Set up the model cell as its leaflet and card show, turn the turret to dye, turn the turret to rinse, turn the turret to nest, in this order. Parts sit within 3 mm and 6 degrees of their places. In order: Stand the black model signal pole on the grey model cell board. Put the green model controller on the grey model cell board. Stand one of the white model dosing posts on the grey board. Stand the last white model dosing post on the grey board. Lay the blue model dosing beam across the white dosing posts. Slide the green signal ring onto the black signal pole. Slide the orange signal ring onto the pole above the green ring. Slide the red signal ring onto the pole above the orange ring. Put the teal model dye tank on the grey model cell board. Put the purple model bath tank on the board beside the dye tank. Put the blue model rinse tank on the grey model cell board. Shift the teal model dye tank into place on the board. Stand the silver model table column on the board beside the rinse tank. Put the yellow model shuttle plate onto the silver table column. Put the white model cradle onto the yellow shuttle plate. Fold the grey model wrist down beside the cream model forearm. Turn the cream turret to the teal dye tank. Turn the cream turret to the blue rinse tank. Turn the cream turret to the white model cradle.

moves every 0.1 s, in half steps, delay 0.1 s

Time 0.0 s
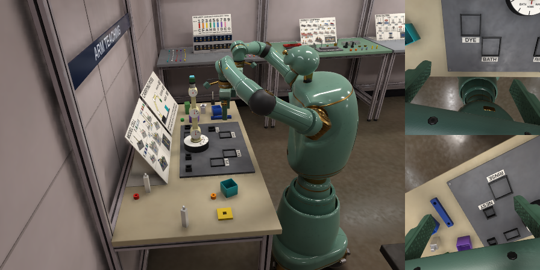C529 R541651649500600500483500402110e586612703 L519646564499600501517499599110e547605498

hold
R503494499 L503494499
R503482499e507480498 L504482499e512472502
R504466499e512462495 L504466499e520450504
R506452500499500502500e513452493 L506452500501500503500e522442505
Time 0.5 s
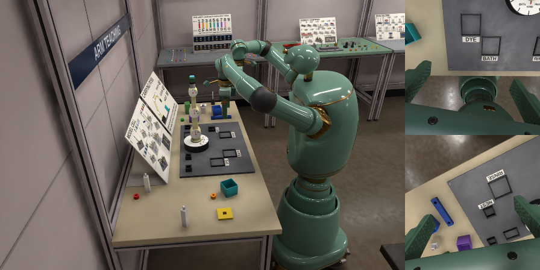C529 R541648648500600500483500402110e586610702 L519643564500600501517499599110e548603498

R504446499e514448490 L504444499e521440507
R500446500e512446489 L500446500e520444509
R500454500e509452490 L498456499e514452509
R500462500e509456492 L500460500e511456506
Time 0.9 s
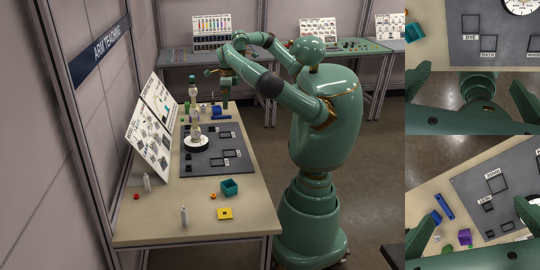C529 R541637648500600500483500402110e589598700 L519632564499600501517499599110e553590500

R500460500e507456492 L502460501e511456506
R501458498e507456492 L502458501e510456507
R501460498e507458492 L500460500e508460507
R500466500e506460494 L498466499e506462506
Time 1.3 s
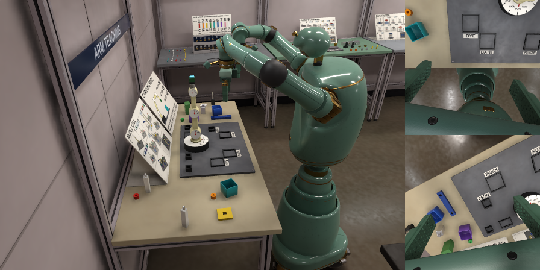C529 R541628648500600500482500402110e591589699 L519623564499600501516499599110e555580501

R499468502e506460495 L498470499e505462506
R500474500e503462497 L500474500500500500500e503464503
R500486500500500500500 L500486500e501478503
hold
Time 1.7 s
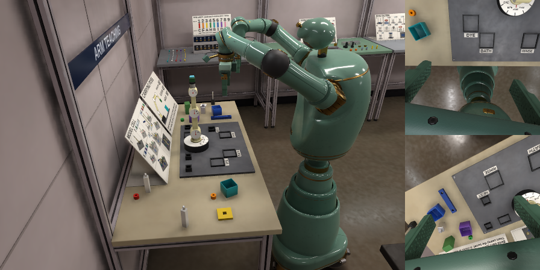C529 R541622648500600500483500402110e592580698 L519617564499600501517499599110e557572502

R497500501
L500496500500500500500
L503496499
hold
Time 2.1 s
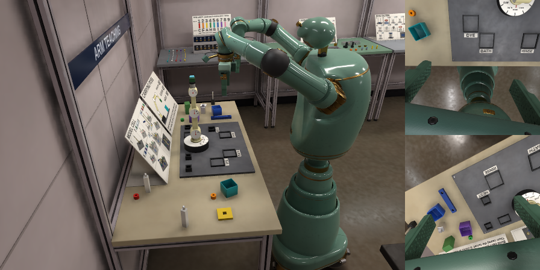C529 R540622649500600500483500402110e592579697 L518617564499600501517499599110e557571502

R502506507500504500500 L506506494
R502518520500512500500 L512520483
R504536541500524500500 L522540465
R506556561500538500496 L533560448
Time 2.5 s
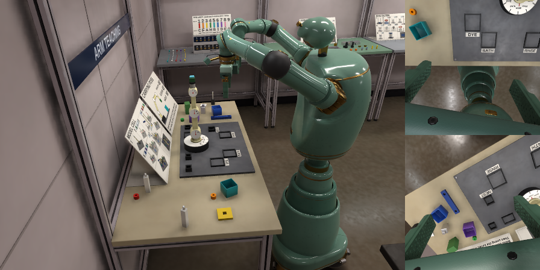C529 R541625652500600500476500403110e593581699 L520620561499600501517499599110e557572500

R508570574500546500500 L543574438499500497500
R508574582500550500491 L546580433
R507576584500550500500 L545580430
R507578584502550501489 L546582428
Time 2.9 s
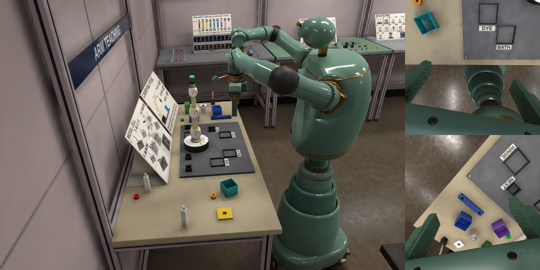C529 R542641668500600500444500417097e600591709 L529637547499600500517500599110e560581484

R507576584502550501500 L547582431
R507576584500552500489 L547582431
R507578584500552500500 L544578432
R507578584502550501491 L541574437
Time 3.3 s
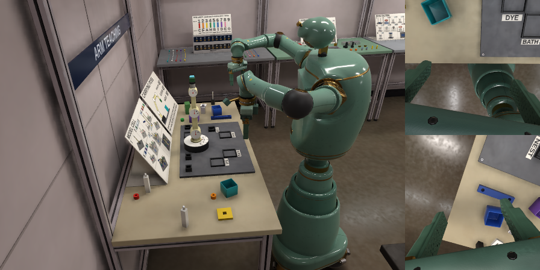C529 R544659687501600500417500445075e609601716 L539656532500600501517500599110e568594468

R507578584501550503500 L533560449
R505578583501550503496 L523538465
R506576582500550500500 L514520483
R505570577500546500500
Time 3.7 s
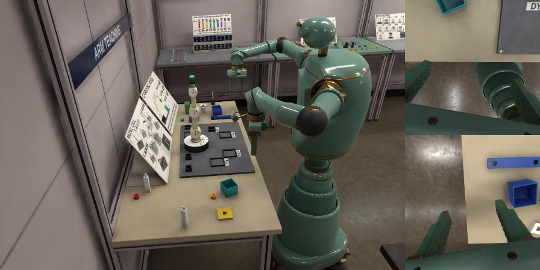C529 R546676705500600500402500480062e615610719 L545667522500600500517500599110e578605459

R504556562501536503500
R504536541501524503500
R502516520500512500500
R501504504500504500500
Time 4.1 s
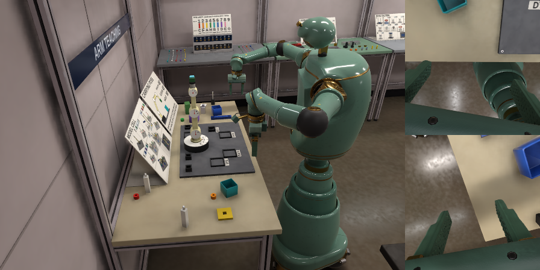C529 R547687717500600500400500504062e617615720 L545668522500600500517500599110e578605458

hold
hold
R500498500
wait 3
R500498500
hold
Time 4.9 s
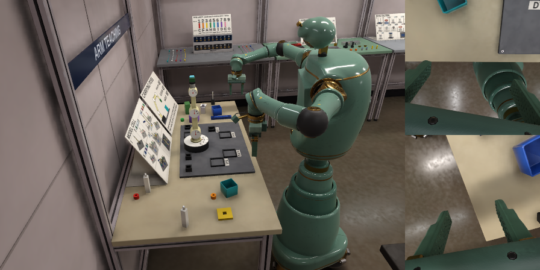C529 R547687717500600500400500505062e617615720 L545668522500600500516500599110e578605458

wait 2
B501499500
B505497500
R500500500 B509495501
L497500501 B513492501
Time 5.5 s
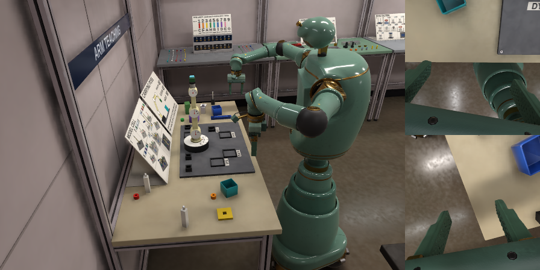C529 R546687718500600500400500505062e616615721 L545668523500600500516500599110e577605459

B517490501
B520488501
B523486501
B525485502
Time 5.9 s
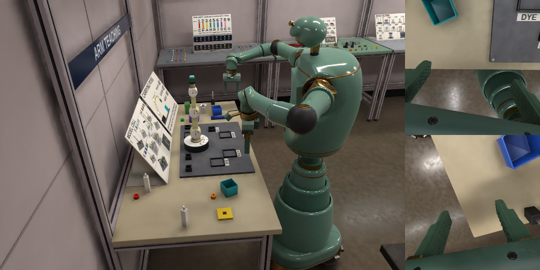C529 R538687724500600500400500504062e609615726 L538668529500600500516500599110e571605464

B527484502
B528483502
B529482502
B529482502
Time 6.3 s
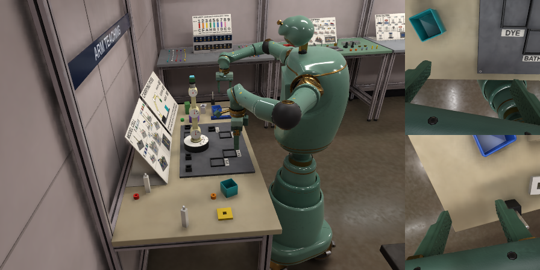C529 R527687732500600500400500504062e598615735 L527668537500600500516500599110e562605472

B528483501
B526485501
B524486502
B521487502
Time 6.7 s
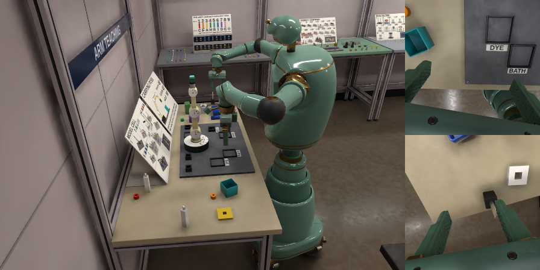C529 R515687741500600500400500503062e587615744 L517668546500600500515500599110e552605481

B518489501
B515491500
B511493500
B507496501
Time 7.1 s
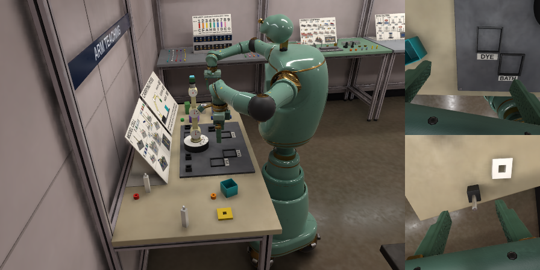C529 R508687747500600500400500503062e579615750 L510668551500600500515500599110e545605487

hold
hold
hold
hold
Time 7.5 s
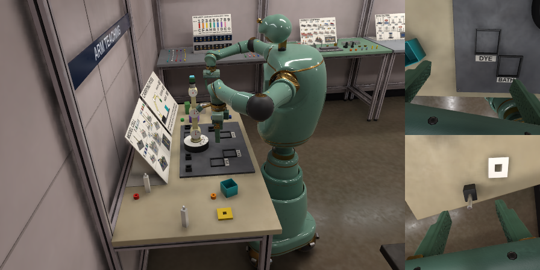C529 R507687747500600500400500503062e577615751 L510668552500600500515500599110e543605489

hold
hold
hold
R504504501500502500500
R505512504500504500500
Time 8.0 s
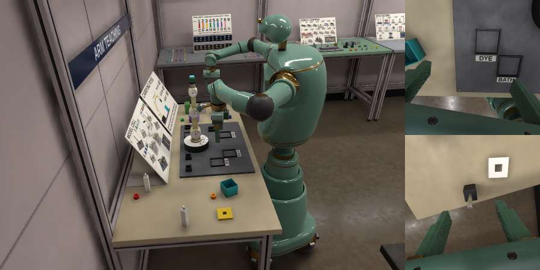C529 R507687747500600500400500503062e577615751 L510668552500600500515500599110e543605489

R506524506500506500500
R508536507500508500500
R507548504
R502554501
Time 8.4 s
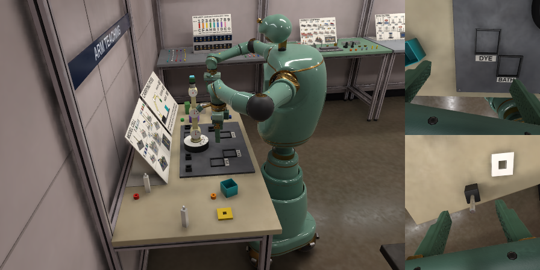C529 R509694748501600500400500508062e578617751 L510668552500600500515500599110e543605488

R500556500
R500554500
R500548500499500502500
R501542498
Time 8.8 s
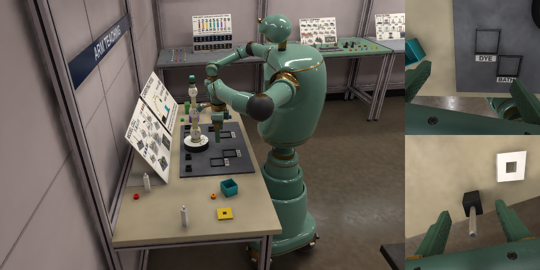C529 R509706748501600500400501508062e575621750 L510668552500600500515500599110e543605488

R501528498
R500512500
R500504500
hold
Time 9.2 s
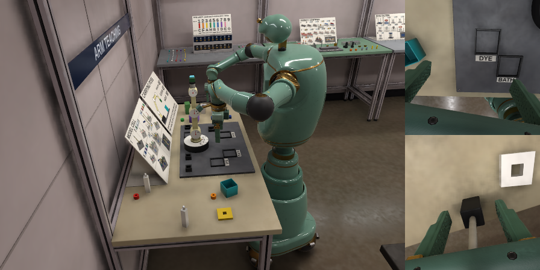C529 R509711748500600500400500508062e574624750 L510668552500600500515500599110e543605488

hold
R500498500500500500460
R500498500500500500460
R502498501500500500463
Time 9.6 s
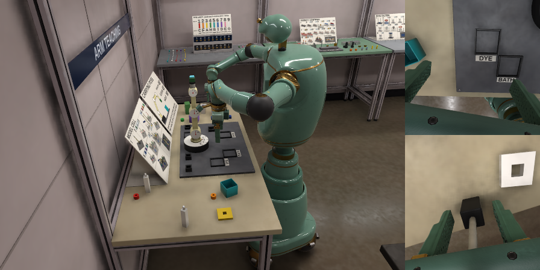C529 R509711748500600500400500508039e573624750 L510668552500600500515500599110e543605488

hold
hold
hold
R499488497500502500490
R498476493500504500500
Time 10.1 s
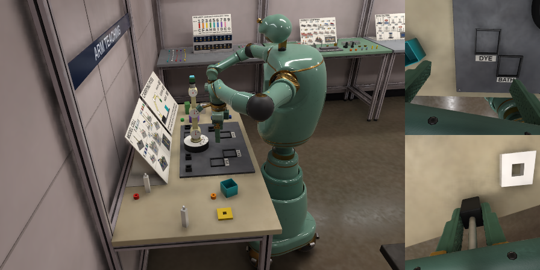C529 R509711748500600500400500508025e574624750 L510668552500600500515500599110e543605488

R491460476500510500500
R481446454500520500500
R468442427500532500500
R460444408501540498500
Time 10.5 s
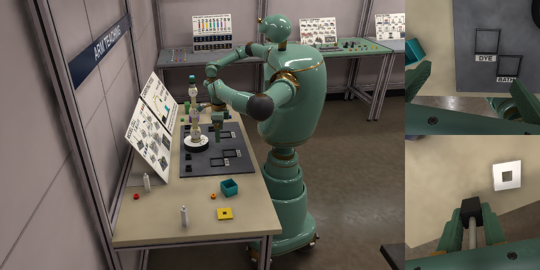C529 R507703743500600500401500516025e573621750 L510668552500600500515500599110e543605488

R456446400499544497500
R457452398498546499500
R457466396500548500500e436488465
R454480393500548500500
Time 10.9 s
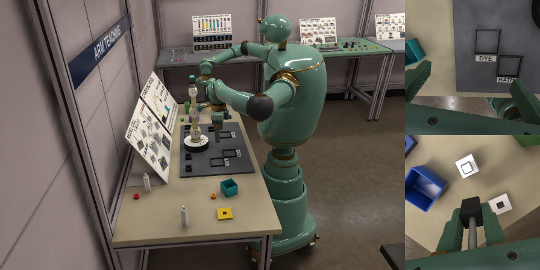C529 R497692722500600500412500547025e563618745 L509668552500600500515500599110e543605489

R452492393498550499500
R451504390498550499500
R451510388499550502500
R451512388499550502500
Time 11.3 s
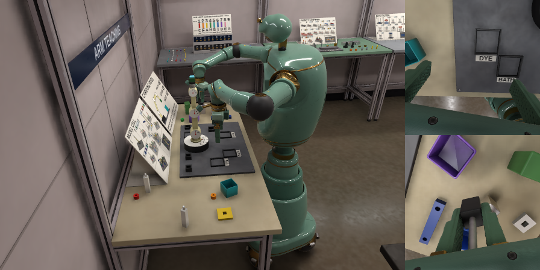C529 R486690698501600500436501576025e547619734 L510668552500600500515500599110e543605489

R451514390500550500500
R451518390500550500500
R453522395499548502500
R457524405499544502500
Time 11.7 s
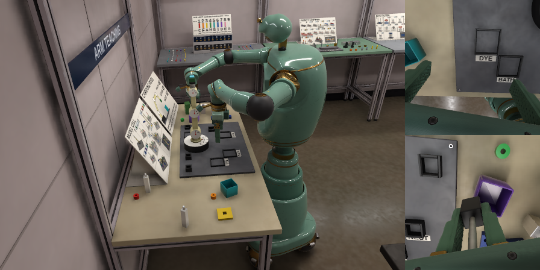C529 R475694674501600500469500595025e532624715 L510668552500600500515500599110e543605489

R470520430499534502500
R480512456499520502500
R490506480499510502500
R497502495
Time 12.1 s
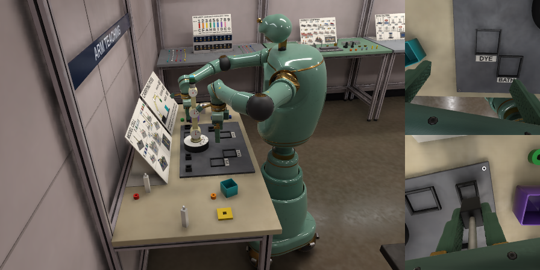C529 R468698658501600500494500600025e526628699 L509668552500600500515500599110e543605489

hold
hold
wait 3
R501498503
hold
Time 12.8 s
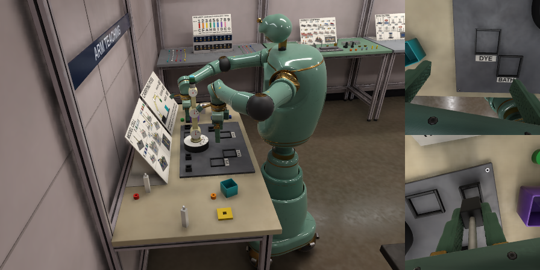C529 R468698657500600500495500600025e525629698 L510668552500600500515500599110e543605489

hold
hold
R498504499
R498512499
R496520499
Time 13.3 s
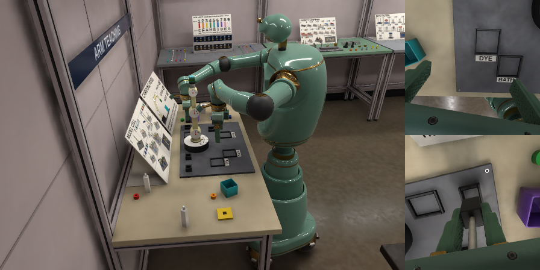C529 R467699657500600500495500600025e525629698 L510668552500600500515500599110e543605489

R496526499
R499526497
R500522500
R500516500500500500500
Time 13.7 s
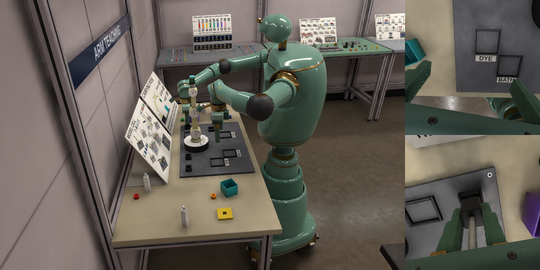C529 R467705657500600500495500600025e525632696 L509668552500600500515500599110e543605489

R500514500
R502514501
R502512501
R500508500
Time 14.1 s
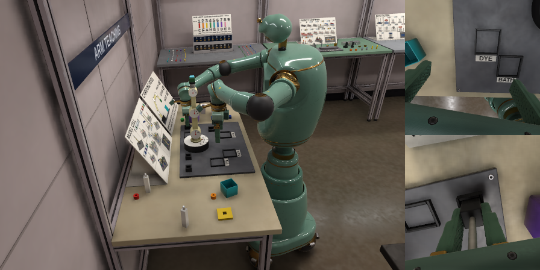C529 R467708657500600500495500600025e526634695 L509668552500600500515500599110e543605489

R500508500
hold
hold
R502506501
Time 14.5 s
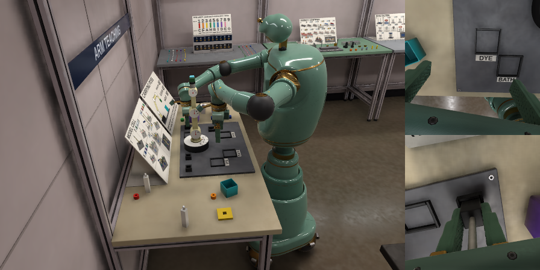C529 R467708657500600501495499600025e526635694 L510668552500600500515500599110e543605489

R502504501498500499515
R502504501499500497513
R500502500
hold
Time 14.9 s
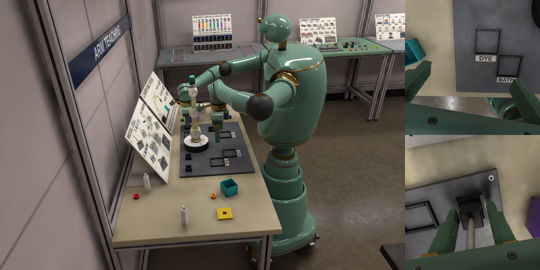C529 R467709657501600500495500600038e526635694 L509668552500600500515500599110e543605489

hold
R502498501
R502496501
R502486501
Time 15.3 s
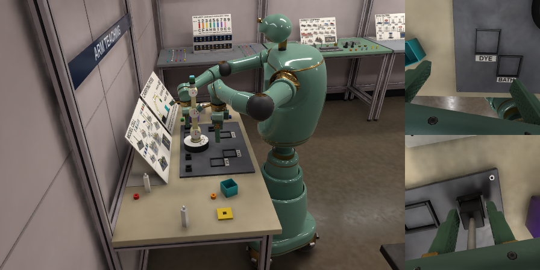C529 R467709657501600500495500600038e526635694 L510668552500600500515500599110e543605489

R502474501
R500456500
R500438500
R502428501500498500500
